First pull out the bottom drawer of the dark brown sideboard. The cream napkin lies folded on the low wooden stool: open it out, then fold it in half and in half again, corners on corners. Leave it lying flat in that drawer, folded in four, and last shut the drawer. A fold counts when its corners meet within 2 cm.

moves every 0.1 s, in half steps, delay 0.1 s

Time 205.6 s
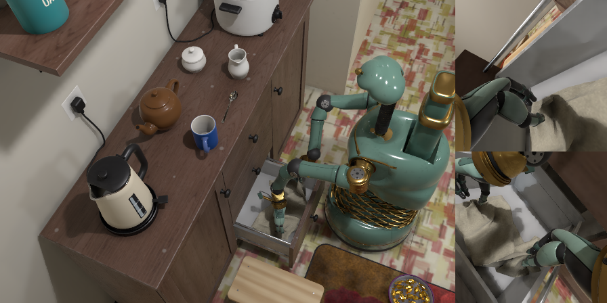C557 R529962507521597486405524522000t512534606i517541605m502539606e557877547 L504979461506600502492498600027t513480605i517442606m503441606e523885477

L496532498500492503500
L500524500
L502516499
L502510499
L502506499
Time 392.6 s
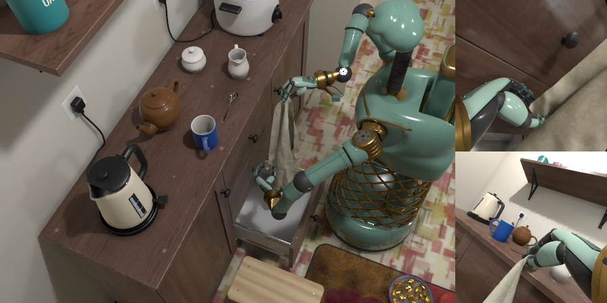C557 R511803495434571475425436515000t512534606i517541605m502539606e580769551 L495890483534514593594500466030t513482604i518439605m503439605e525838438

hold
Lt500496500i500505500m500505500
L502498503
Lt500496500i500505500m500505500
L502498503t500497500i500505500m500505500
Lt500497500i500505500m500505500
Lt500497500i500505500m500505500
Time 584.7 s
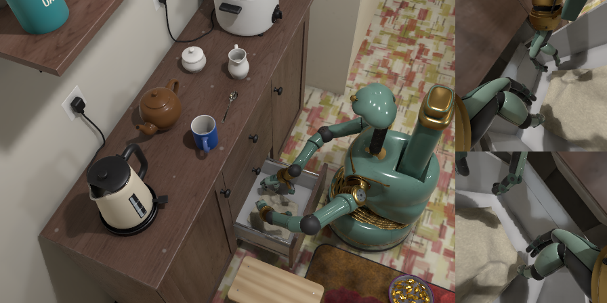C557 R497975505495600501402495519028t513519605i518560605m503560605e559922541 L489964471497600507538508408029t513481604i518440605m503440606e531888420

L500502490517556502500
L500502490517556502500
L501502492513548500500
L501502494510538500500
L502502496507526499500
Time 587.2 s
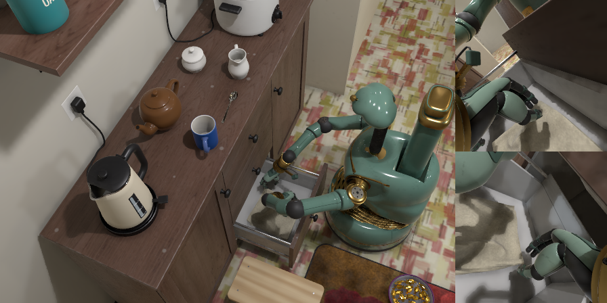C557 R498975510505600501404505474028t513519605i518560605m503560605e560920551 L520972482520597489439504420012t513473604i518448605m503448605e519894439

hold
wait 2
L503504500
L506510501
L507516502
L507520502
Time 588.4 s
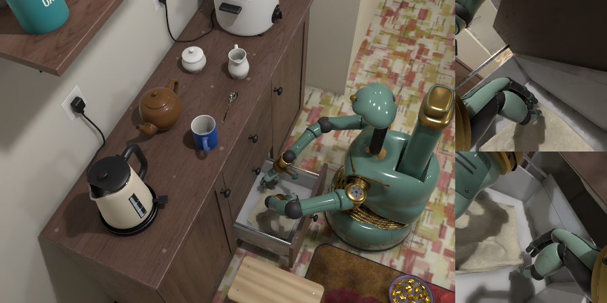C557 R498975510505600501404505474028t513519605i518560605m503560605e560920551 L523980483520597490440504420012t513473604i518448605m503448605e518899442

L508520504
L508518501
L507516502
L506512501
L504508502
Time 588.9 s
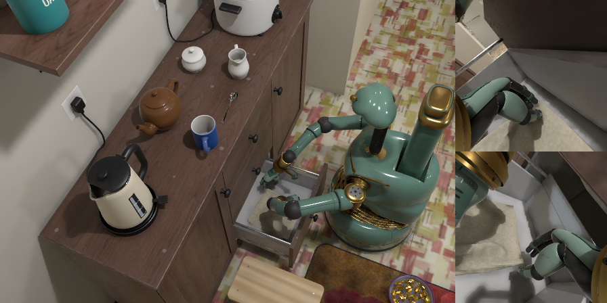C557 R498975510505600501404505474028t513519605i518560605m503560605e560920551 L525986484520597490440504420012t513473604i518448605m503448605e518902443

L503504500
hold
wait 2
L500500500
L500502500
hold
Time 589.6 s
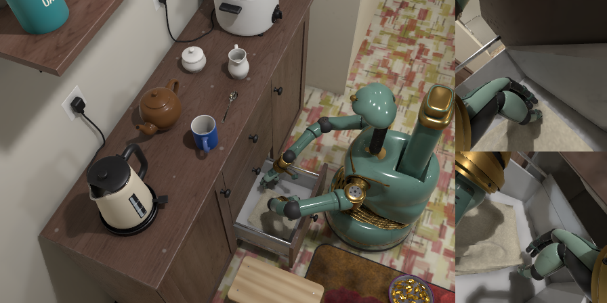C557 R498975510505600501404505474028t513519605i518560605m503560605e560920551 L525987484520597490440504420012t513473604i518448605m503448605e518903443

L503502500
L503502500
L502502499
L500502500
hold
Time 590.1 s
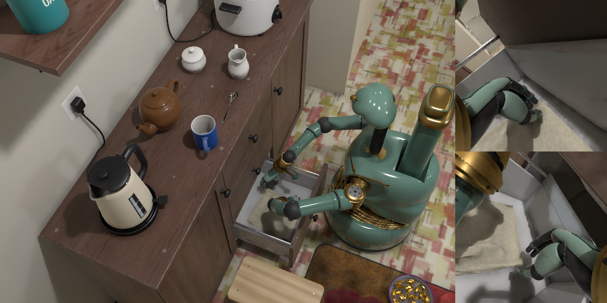C557 R498975510505600501404505474028t513519605i518560605m503560605e560920551 L525988484520597490440504420012t513473604i518448605m503448605e518904443

L503502500
hold
hold
hold
L500492500
L500482500
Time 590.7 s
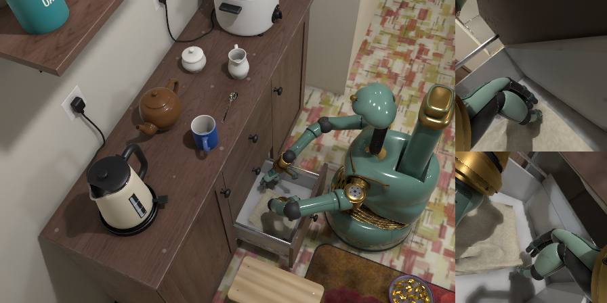C557 R498975510505600501404505474028t513519605i518560605m503560605e560920551 L526988484520597490440504420012t513473604i518448605m503448605e518904444

L499468498
L496458495
L490458490
L482462486
L482468486
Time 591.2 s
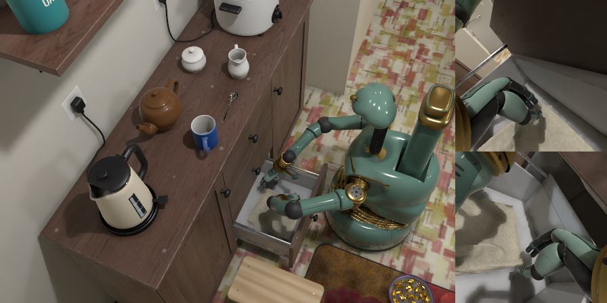C557 R498975510505600501404505474028t513519605i518560605m503560605e560920551 L524980483520597490440504420012t513473604i518448605m503448605e518898441

L484476490
L492488493
L498496497
hold
hold
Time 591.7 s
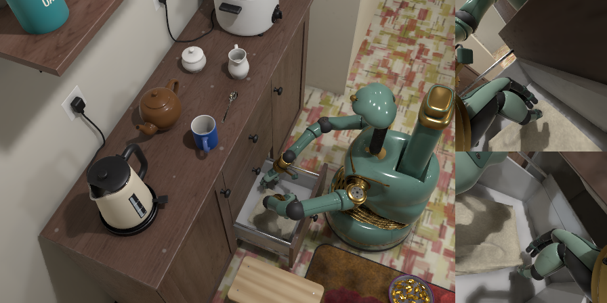C557 R498975510505600501404505474028t513519605i518560605m503560605e560920551 L521974480520597490440504420012t513473604i518448605m503448605e519895439

L495504507502498503500
L484510512505494506500
L478514517510490510500
L476518519511490511500
L485526520509492508500
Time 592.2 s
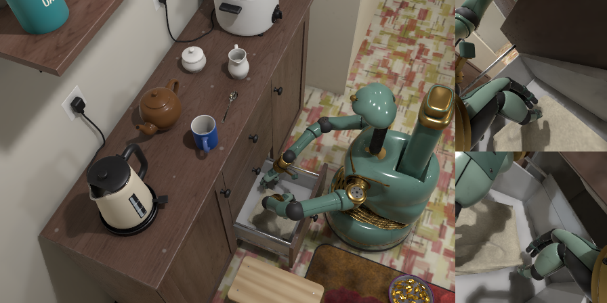C557 R498975510505600501404505474028t513519605i518560605m503560605e560920551 L518976483516598495443505418012t513473604i518448605m503448605e519897439

L495532517507496505500
L503530513502498503500
L506526511
L506522508
L505518506
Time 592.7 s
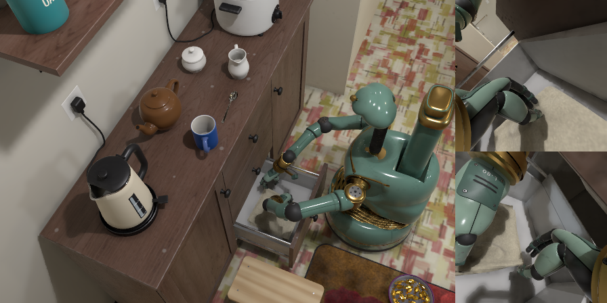C557 R498975510505600501404505474028t513519605i518560605m503560605e560920551 L516984487513599500446507416012t513473604i518448605m503448605e518903441

L504512505
L502510503
hold
hold
hold
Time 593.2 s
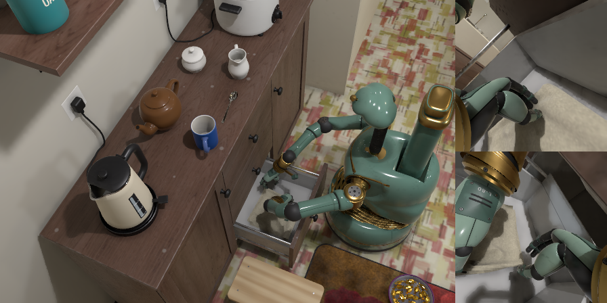C557 R498975510505600501404505474028t513519605i518560605m503560605e560920551 L516988488512599500446507416012t513473604i518448605m503448605e518906443

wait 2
L501490502
L500478500
L498462494
L494450487
L486452476
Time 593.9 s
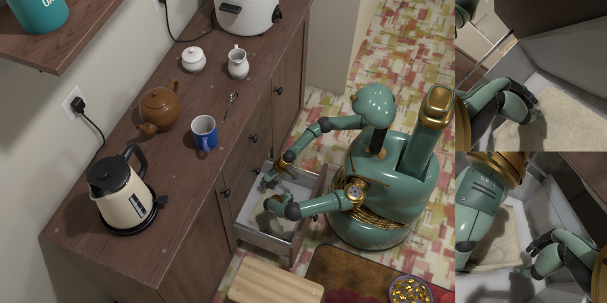C557 R498975510505600501404505474028t513519605i518560605m503560605e560920551 L516983488512599500446507416012t513473604i518448605m503448605e518902441

L480460468
L481470466
L486478473
L493488485
hold
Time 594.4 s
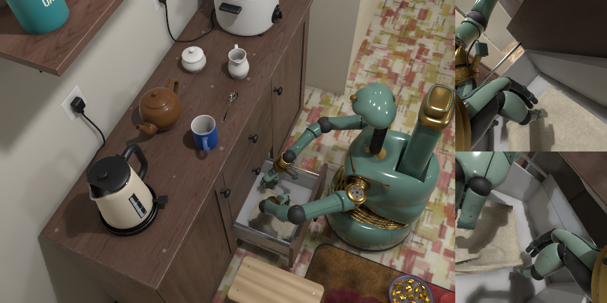C557 R498975510505600501404505474028t513519605i518560605m503560605e560920551 L512973480512599500446507416012t513473604i518448605m503448605e520896435

L500498500
hold
Rt500496500i500504500m500504500 L499498498
R502500499498504501500t500488500i500512500m500513500 L489492493503494500500
R503500498497508502500t500480500i500520500m500518500 L473482485507488499500
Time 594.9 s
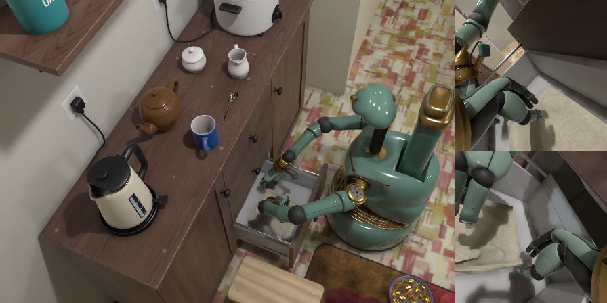C557 R498975510505600501404505474029t513518605i518560605m503560605e560920551 L511973480512599500446507416012t513473604i518448605m503448605e521896434

R503502495496512501500t500479500i500521500m500520500 L459470477513482500500
R504502492494518502500m500515500 L449464471514478502500
R504502486492524503500t500492499 L444470468516476500500
R506504485491528505500 L443478466516476500500
R506504485491530505500 L451488470515478503500
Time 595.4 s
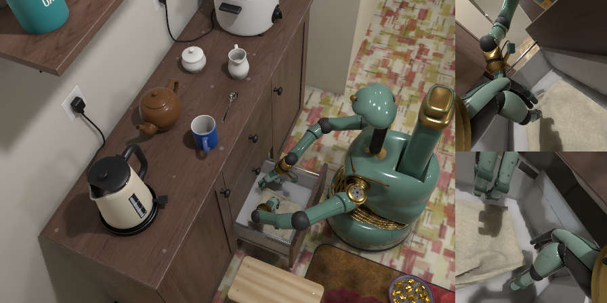C557 R498975508503600496401502488078t513494605i518585605m503585606e560921551 L499965474512598513461517410012t513473604i518448605m503448605e523897429

R506504485491530505500 L461496477511482504500
R506506485489530506500 L474500483507486502500
R506508488489528506500 L483500488504492502500
R507518489492524503500 L492498493501496502500
R507526489497518502500
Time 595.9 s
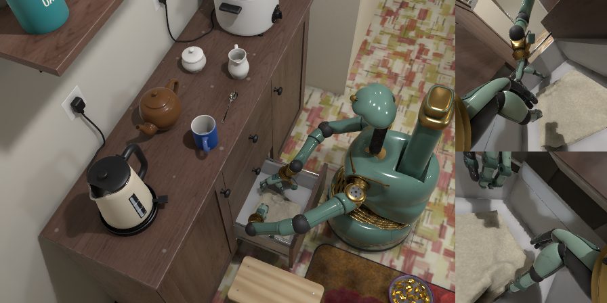C557 R499977504496599487401498516080t513493604i518585605m503586605e561924548 L489964468507597524474526407012t513473604i518448605m503448605e523902428

R507530492498508501500
R505530496498502501500e509522485
R503524498
R504518499
hold
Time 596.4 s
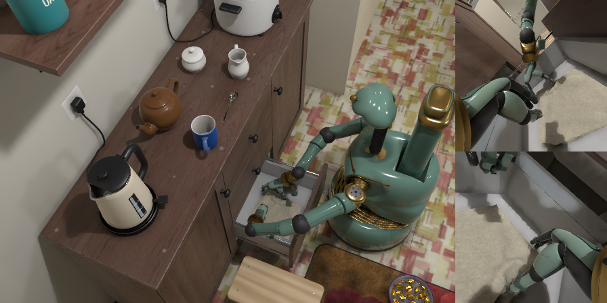C557 R500985502493599486403497524080t513493604i518585605m503586605e562929544 L488964468507597524475525407012t513473604i518448605m503448605e523902428

R501502502
hold
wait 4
L504500502
hold
hold
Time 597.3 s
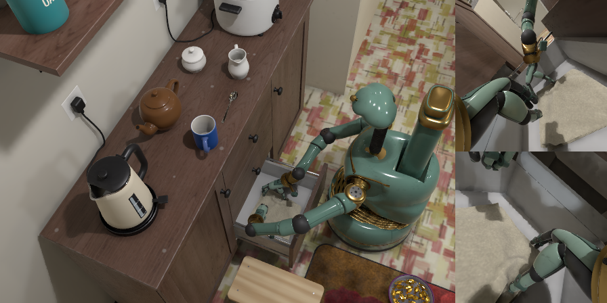C557 R500986502493599486403497524080t513493604i518585605m503586605e563930543 L489964468507597524475525407012t513473604i518448605m503448605e523902428

hold
R502506499
R502512499
R501508502
R501502502
hold
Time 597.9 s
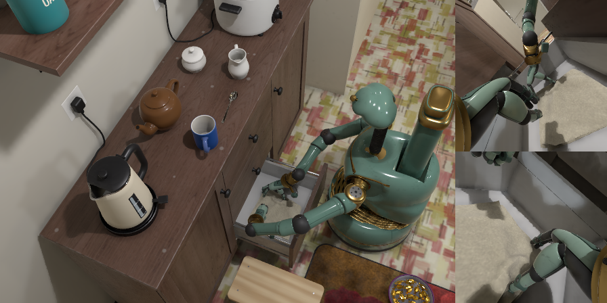C557 R500988502493599486403497524080t513493604i518585605m503586605e563930543 L489964468507597524475525407012t513473604i518448605m503448605e523902428

hold
hold
R502502499
R502504499
R500504500
R500504500
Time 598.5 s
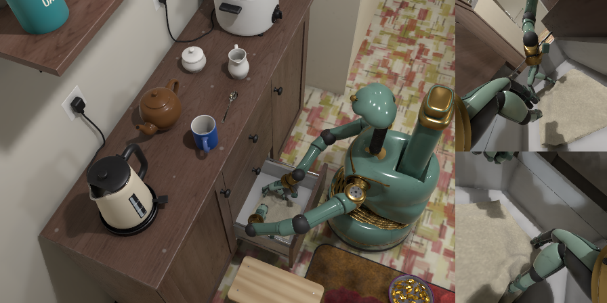C557 R500988502493599486403497524080t513493604i518585605m503586605e563930542 L489964468507597524475525407012t513473604i518448605m503448605e523902428

R502506499
R502506499
R502504499
R502506499m501500500
hold
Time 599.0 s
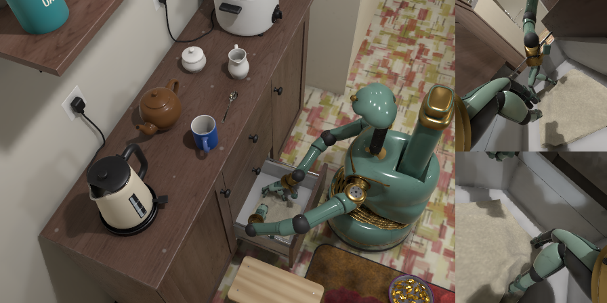C557 R500989501493599486403497524080t512493604i518585605m503586605e563931541 L489964468507597524475525407012t513473604i518448605m503448605e523902428

R501504502
hold
Rt501501500m500499500
R503504500
hold
Rt501502501
Rm500499501
L501498502498492501500
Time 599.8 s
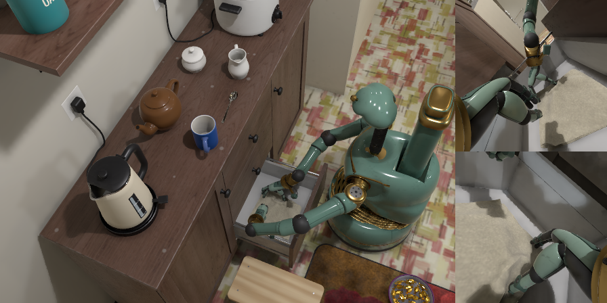C557 R500989501493599486403497524080t512492604i518585605m504586605e563931541 L489964468507597524475525407012t513473604i518448605m503448605e523902428

L501496504494478499500
Rt502502500 L501496507489464499500
L500494510484452500500
L499494511484444500500
L499496511484440500500
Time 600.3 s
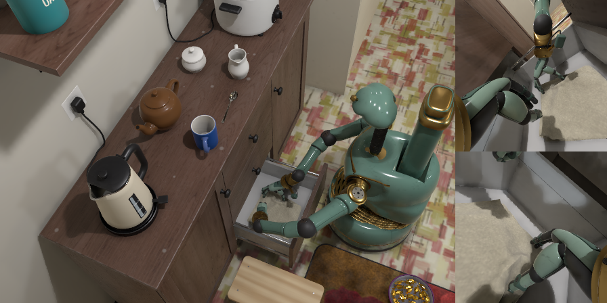C557 R500989501493599486403497524079t513493604i518585605m503586605e563931541 L488963469501599516505516401012t513473604i518448605m503448605e527897422

R503506500 L496500508486440498500
Rt500502500 L492506506490440497500
L488512501493438498500
Rt500504500 L485518497495438497500
L483520495495438497500
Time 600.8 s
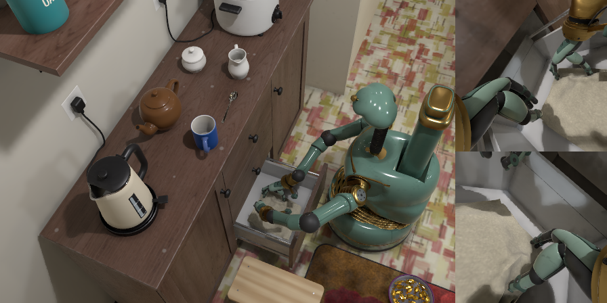C557 R500989501493599486403496524079t514494604i518585605m503586605e563931541 L486965470497600505558506419012t513473604i518448605m503448605e529886422

L485520497495438497500
R501506502 L483520498496440495500
L483520498496440495500
Rt499501500m500498500 L482522499496438498500
L478524497497438500500e479512567
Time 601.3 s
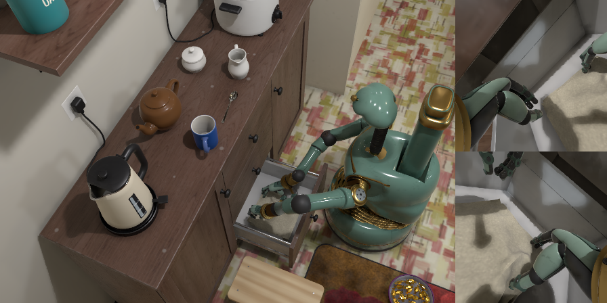C557 R500989501493599486403496524077t514496604i518585605m503586605e563931541 L481971469500600501594500465012t513473604i518448605m503448605e523881438

L473526498500440500500
R501504502 L472528499500438500500
Rm500498501 L474526500498444501500
Rt498502500 L479520499498454501500
R503506500 L484514500500466500500
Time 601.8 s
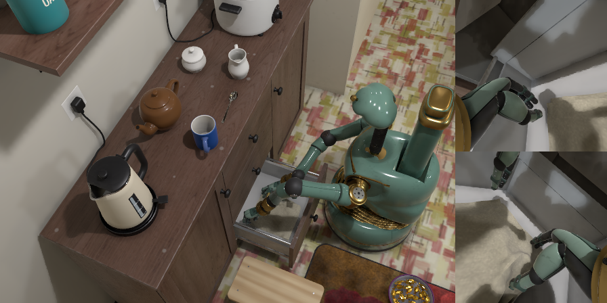C557 R500989501493599486403497524077t514496604i518585605m503586605e563931541 L474978469501600500598499519012t513473604i518448605m503448605e519886458

L490510500500476500500
L494506499501486502500
Rm501498501
R501504502
hold
hold
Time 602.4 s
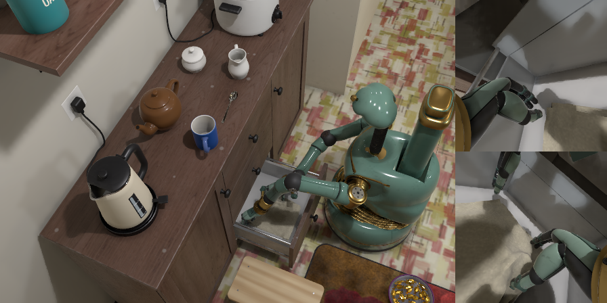C557 R500989501493599486403496524075t513497604i518585605m504585605e563931541 L472980469500600501594499534012t513473604i518448605m503448605e519889465

R503506500
hold
hold
Rt500501500
hold
Rm500499500
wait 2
Lt504499500i500496501
Lt523490498i501478501m500489504
Lt538475487i503453493m500462504
Lt537461474i504446484m500439492
Lt518454464i503458479m501443482
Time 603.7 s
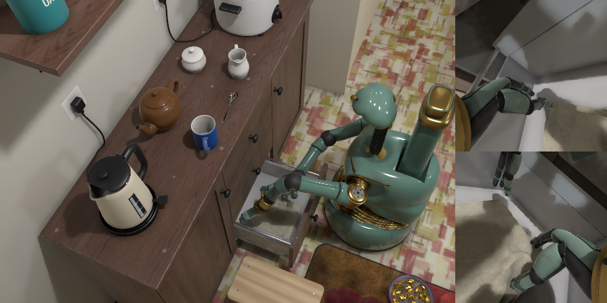C557 R500989501493599486403497524075t513498604i518585605m504586605e563931541 L472980469500600501594500534027t543459599i520415604m503424611e519889465

Rt500501501 Lt499461468i502477484m501461478
Lt489476480i501490491
Rt500501500m499499501 Lt493492493i499499500m498490492
Lt497504505i494519515m497509504
R504504502 L498498494498498501500t495517511i492546522m497550507
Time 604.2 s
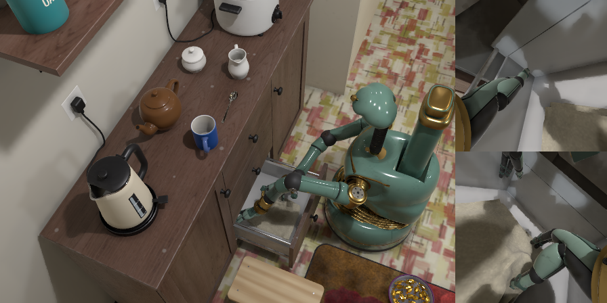C557 R500989501493599486403497524075t513498604i518585605m504586605e563931541 L472981469501600501594499533018t549414563i521384587m508383597e519889465

L499500496t487529511i494565517m497576482
R501506502t501500500 Lt477537503i498556505m500563464
Lt476533495i500530498m501531461
L502500499t482522495i500510498
L502500499t491510498i500503499m500502492
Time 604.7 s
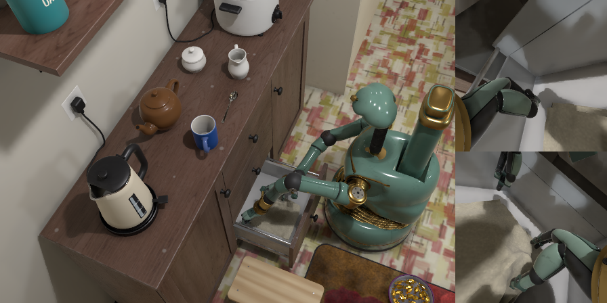C557 R500989501493599486403496524075t513497604i518585605m503586606e563931541 L472980469500600500594500534000t525455571i514455606m505462567e519889465

Rm500499500 Lt497503498i500503499
Lt498502498
Li500502499
hold
Li500502500
Li500502499
hold
Li500500501
hold
hold
hold
hold
hold
hold
Rt500501500
hold
hold
hold
Rt499500500
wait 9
Rm500498501
hold
hold
R503502500
R503504500
hold
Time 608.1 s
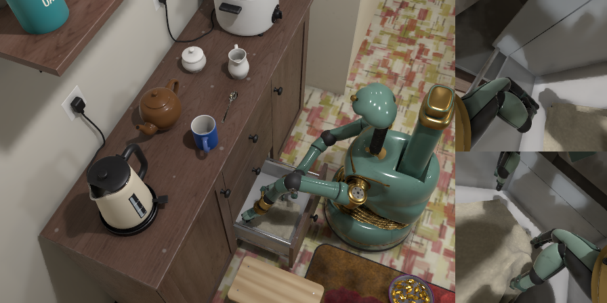C557 R500989501493599486403496524075t513497604i518585605m504586606e563931541 L472981468500600500594500534000t518463568i515460604m505463563e519889465

L501498502
Rm500499500
Rt500501500
hold
hold
Rt501500500
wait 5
Rt499500500 L502506499
Rt499500500 L500512497
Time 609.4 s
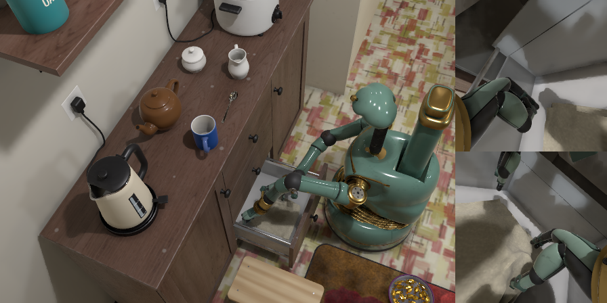C557 R500989501493599486403496524075t513497604i518585605m504586605e563931541 L472981469500600500594500534000t518463568i515460604m505463563e519889465

Rt499500500 L500516497
Rt500500499 L502522496
Rt501500500 L501524494
Rt501500500 L499524496
Rt500500501 L502518499
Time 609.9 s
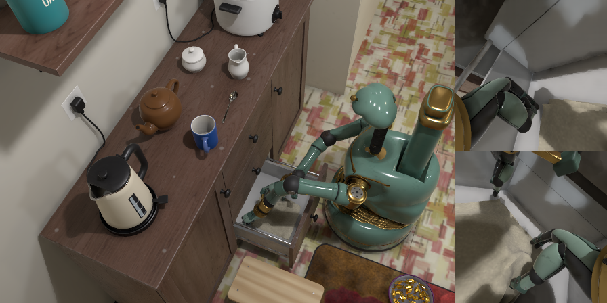C557 R500989501493599486403496524076t513497603i518585605m504586605e563931541 L472986467500600500594500534000t518463568i515460604m505463563e518894465

Rt500501500 L502514499
L501508502
L502504503
L502500503
hold
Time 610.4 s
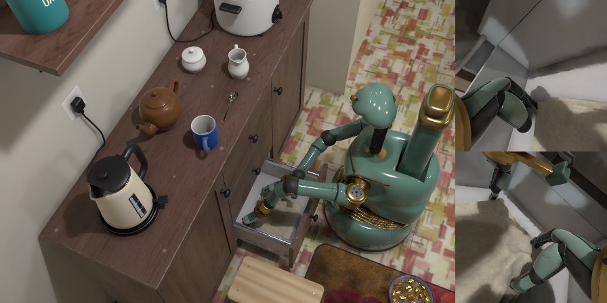C557 R500989501493599486403496524076t513497603i518585605m504586605e563931541 L472989468500600500594500534000t518463568i515460604m505463563e518897465

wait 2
L501500502
L502500503
L504498505
L505498506
L505500506
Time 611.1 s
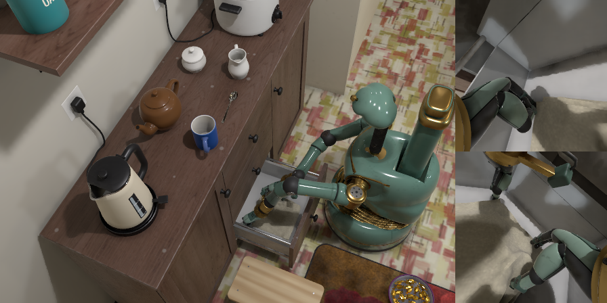C557 R500989501493599486403496524076t513497603i518585605m504586605e563931541 L472989469500600500594500534000t518463568i515460604m505463563e518897466

Rt499500500m499498501 L504500505
L502500503
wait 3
Rt500501500m500498501
hold
Rt501500500
hold
Rm500499500
hold
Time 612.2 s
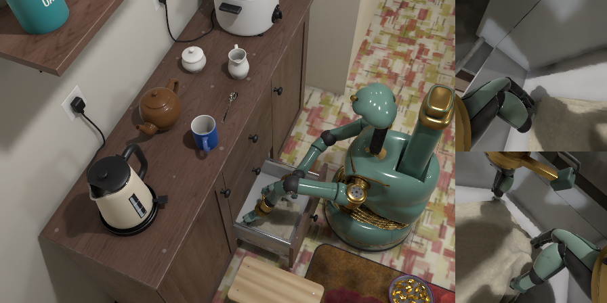C557 R500989501493599486403496524076t514497603i518585605m503586605e563931541 L473989470500600500594500534000t518463568i515460604m505463563e518897466

hold
L501500502
L502502503
L501504502
L502504499
L503504500
Li499498501
Rm500499500 Li499497501
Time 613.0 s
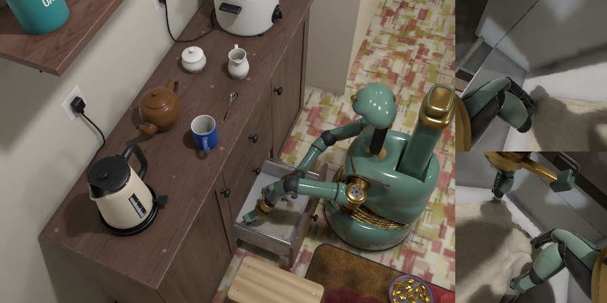C557 R500989501493599486403496524076t514497603i518585605m503586605e563931541 L473990470500600500594500534000t518463568i515460604m505463563e518897467

Rt501500500 Li500498501
Li500499500
hold
hold
Li499498501
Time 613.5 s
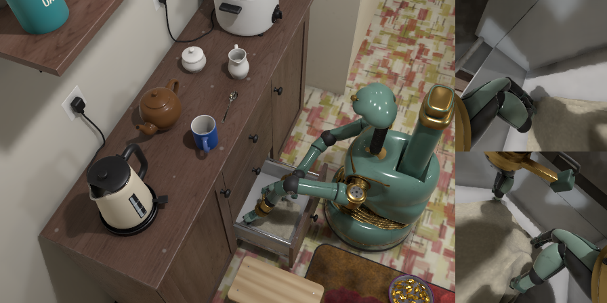C557 R500989501493599486403496524076t514497603i518585605m503586605e563931541 L473990470500600500594500534000t518463568i515461604m505463563e518898467

Li499496501
Rm500498501 Li499497501
Li500498500
L500502500
L498502501
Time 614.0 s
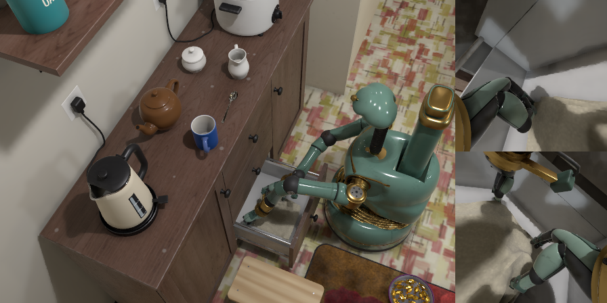C557 R500989501493599486403496524076t514497603i518585605m503586605e563931541 L473990470500600500594500534000t518463568i515461604m505463563e518898467

L497502502
L497502505i499497501
L495502507
L494502505
L495502504i499496501
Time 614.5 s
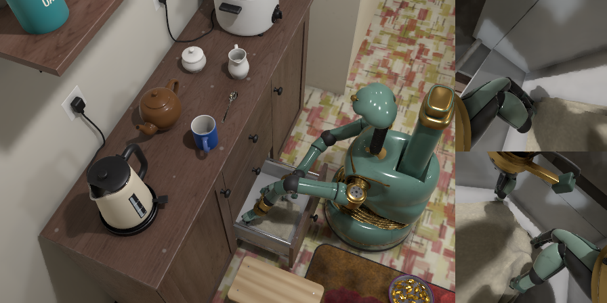C557 R500989501493599486403496524076t514497603i518585605m503586605e563931541 L471990471500600500594500534000t518463568i515462604m505463563e518898468

L495502504
Rm500498500 L497502502i499496501
L497502502i499495501
hold
hold
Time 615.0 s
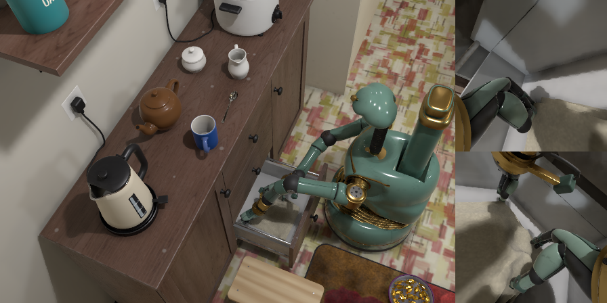C557 R500989501493599486403496524076t514497603i518585605m504586605e563931541 L470990472500600500594500534000t518463568i515462604m505463563e518899469

hold
Li499494502
hold
Li499494502
Li499494502
hold
Rm500499501 Li499494502
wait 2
L502498499
L502492496
L499490493
L497488490i500502499
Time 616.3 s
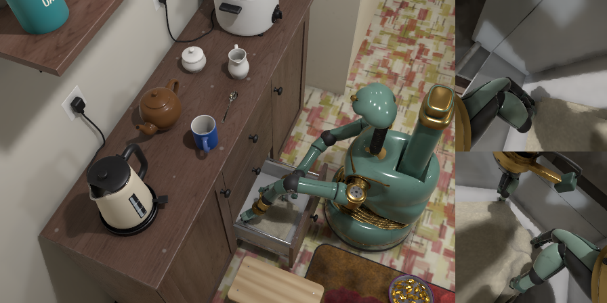C557 R500989501493599486403496524076t514497603i518585605m504586605e563931541 L470989472500600500594500534000t518463568i514455606m505463563e518898468

L500480490i501504499
L503472495i501504499
L510468497
Rm500498500 L516470498
L513478500
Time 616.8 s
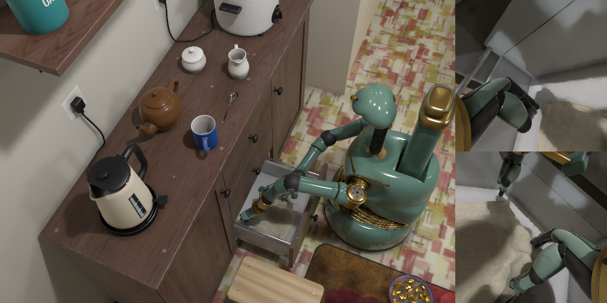C557 R500989501493599486403496524076t514497603i518585605m504586605e563931541 L470983470500600500594500534000t518463568i515460605m505463563e519892467

L510488503
L507494502
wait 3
L502500499
hold
Rm500499501
hold
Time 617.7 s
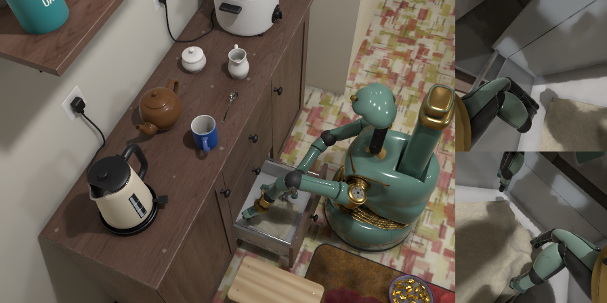C557 R500989501493599486403496524076t514497603i518585605m504586605e563931541 L472980470500600500594500534000t518463568i515460605m505463563e520889466

hold
hold
hold
hold
hold
Rt499500500
hold
hold
hold
Rm499498500
hold
hold
Rm500499500
hold
hold
hold
hold
hold
hold
Rm500498501
hold
Rt500501500
hold
hold
hold
hold
Rt501500500
hold
hold
hold
hold
Rt499500500
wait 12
Rm501498501
hold
hold
hold
hold
Rm500499500
hold
hold
hold
Rm499498501
hold
hold
hold
hold
hold
hold
hold
Rm500499500
hold
hold
hold
hold
hold
hold
hold
hold
hold
Rm501498500
R501496502
R503484500
R504464502t499498501
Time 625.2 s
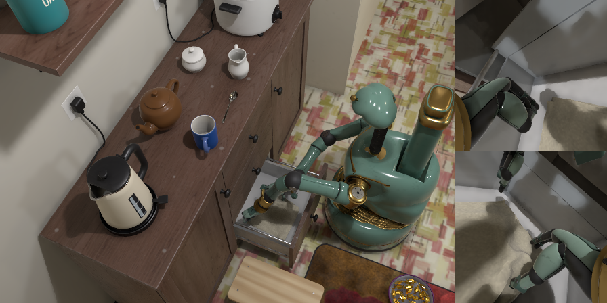C557 R500989501493599486403497524075t514497603i518585605m504585605e563931541 L472980470500600500594500534000t518463568i515460605m505463563e520889466

R507446505t499496501m499501500
R513428507504500499500
R523410513507502499500e489464531
R529402520508500501500m500501500e491460537
R532402528510498503500e495458542
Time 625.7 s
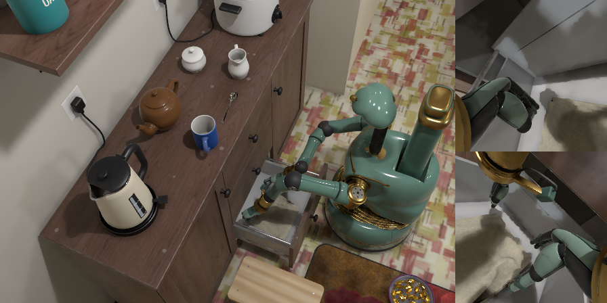C557 R504970504493599489403496525079t513493604i518585605m503585605e561924549 L472980470500600500594500534000t518463568i515460605m505463563e520888466

R536404536511498504500
R538406541510498503500
R541416552510498503500
R545430564510496503500e521466559
R549446576507496502500e536478571
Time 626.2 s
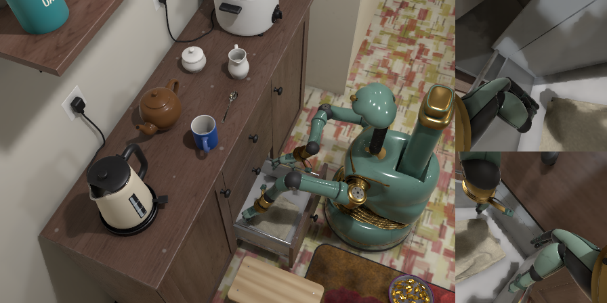C557 R514945515489599497403490522080t513493604i518585605m503586605e561911562 L472980470500600500594500534000t518463568i515460605m505463563e520888466

R553464586506498501500e550486580
R555476592504498499500e564490582
R553480593504498499500e575492576
R548484584504498502500
R542488569
